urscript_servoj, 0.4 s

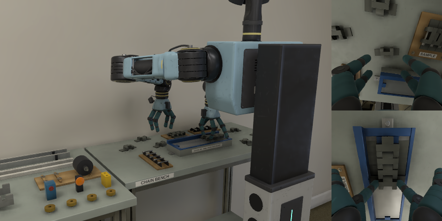R joints 70 40 -93 118 68 -83 -100, 366 -97 57, 0 0 -100, -100 -1 0, 112, tips 19 -92 115, 19 92 115, -19 28 133, -19 -24 133. L joints 84 30 -99 93 -96 78 -17, 478 97 92, 0 0 -100, 16 -99 0, 61, tips 19 39 131, 19 -39 131, -19 -39 131, -19 39 131. Torso joints 768. Base. Camera -739 828 483, 83 -51 -22, -52 -85 1
servoj([1.2130, 0.6910, -1.6267, 2.0575, 1.1894, -1.4501, -1.7533]) # right
rq_move(0) # right
set_thumb([0.019, -0.092, 0.115]) # right
set_index([0.019, 0.092, 0.115]) # right
set_middle([-0.019, 0.028, 0.133]) # right
set_ring([-0.019, -0.024, 0.133]) # right
servoj([1.4743, 0.5316, -1.7300, 1.6303, -1.6722, 1.3685, -0.2942]) # left
rq_move(115) # left
set_thumb([0.019, 0.039, 0.131]) # left
set_index([0.019, -0.039, 0.131]) # left
set_middle([-0.019, -0.039, 0.131]) # left
set_ring([-0.019, 0.039, 0.131]) # left
set_torso([0.768])
set_base([0.000, 0.000, 0.0000])

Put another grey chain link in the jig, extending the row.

servoj([1.2083, 0.6876, -1.6304, 2.0521, 1.1828, -1.4445, -1.7534]) # right
set_middle([-0.019, 0.014, 0.130]) # right
set_ring([-0.019, -0.011, 0.130]) # right
rq_move(113) # left
set_base([0.000, 0.000, 0.0001])
